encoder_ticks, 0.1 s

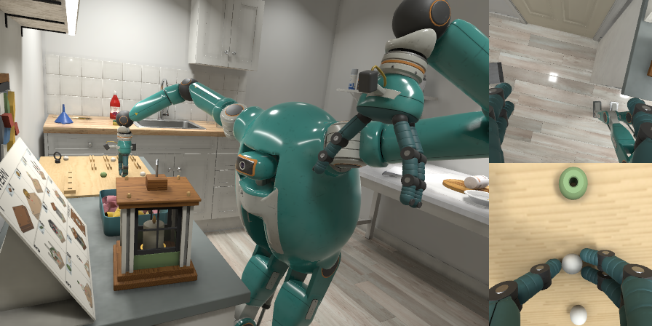R joints 74 112 -99 79 -60 58 -105, 299 -686 26, 0 0 -100, -19 -98 0, 21, tips 0 -19 145, 12 19 147, -12 20 147. L joints 116 124 -68 117 -67 99 -67, 325 453 338, 30 0 -95, 0 -100 0, 126, tips 0 75 145, 12 -74 147, -12 -74 147. Torso joints 456. Base. Camera 738 708 451, -60 -77 -23, -80 59 10
2885,3317,925,2950,1369,2707,859,21,0,-19,145,12,19,147,-12,20,147,3372,3463,1272,3376,1289,3178,1286,126,0,75,145,12,-74,147,-12,-74,147,456,0,0,2048

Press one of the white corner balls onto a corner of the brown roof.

2885,3316,925,2950,1369,2707,858,11,0,-15,145,12,15,147,-12,15,147,3372,3463,1272,3376,1289,3178,1286,126,0,75,145,12,-74,147,-12,-74,147,456,0,0,2048
